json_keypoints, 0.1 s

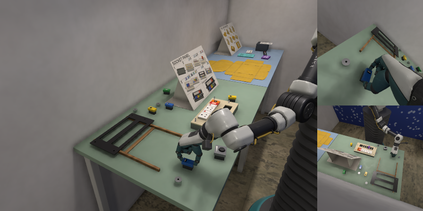R 587 -236 37, 0 0 -100, 60 -80 0, 24, tips 15 19 124, 16 73 125, 6 43 69, -10 40 61, -21 40 55. Base. Camera 912 252 599, -35 -80 -48, -91 42 -4
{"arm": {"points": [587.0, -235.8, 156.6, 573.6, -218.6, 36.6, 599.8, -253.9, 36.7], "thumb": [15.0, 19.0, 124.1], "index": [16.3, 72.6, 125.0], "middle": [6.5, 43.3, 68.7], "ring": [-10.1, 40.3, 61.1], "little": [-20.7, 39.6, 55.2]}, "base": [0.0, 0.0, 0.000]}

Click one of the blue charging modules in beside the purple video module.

{"arm": {"points": [587.0, -235.8, 156.7, 578.1, -224.5, 36.7, 595.4, -247.9, 36.7], "thumb": [17.0, 49.0, 116.0], "index": [18.8, 44.9, 116.1], "middle": [6.5, 43.3, 65.7], "ring": [-10.2, 40.2, 59.5], "little": [-20.7, 39.5, 53.3]}, "base": [0.0, -0.1, 0.000]}
